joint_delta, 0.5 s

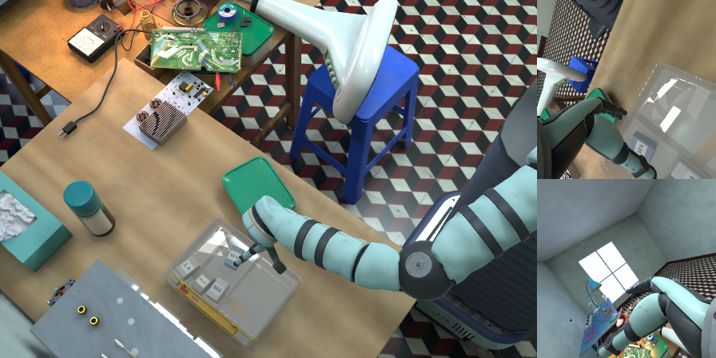R joints 132 29 -100 120 78 -114 -112, 446 80 580, 76 64 -12, 65 -76 3, 81, tips 13 -10 103, 18 89 104, 3 89 105. L joints 20 66 -28 66 99 -70 -89, 426 578 110, 30 53 -79, 0 83 56, 81, tips 13 10 103, 18 -88 105, 3 -90 105. Torso joints 356. Camera 111 849 1254, 31 -33 -89, -78 -63 -4

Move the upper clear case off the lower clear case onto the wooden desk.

R500500500499500500500500 L506475497464490513473500t500500500i500499500m500500500
